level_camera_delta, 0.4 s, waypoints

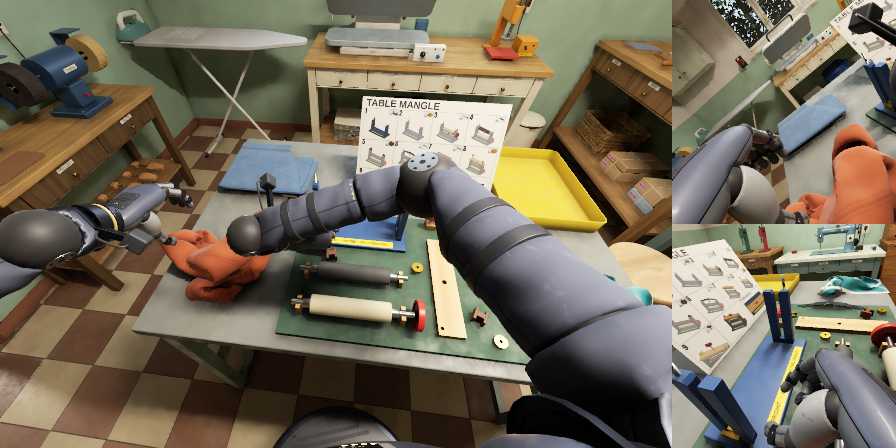R -37 506 426, 7 73 68, 99 1 -11, 23, tips 15 21 124, 15 74 125, 6 43 74, -10 40 66, -22 39 59. L -318 404 358, 5 94 34, -15 34 -93, 66, tips 15 -6 125, 21 -87 125, 4 -87 125, -12 -88 122, -27 -88 109. Base. Camera 612, 0 76 66, 100 0 0

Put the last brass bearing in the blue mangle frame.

R639484469487491501501t500499500i500501500m500501500r500500499l500500500 L501500500500500500501t500500500i500500500m500500500r500499500l500498499 B500500500
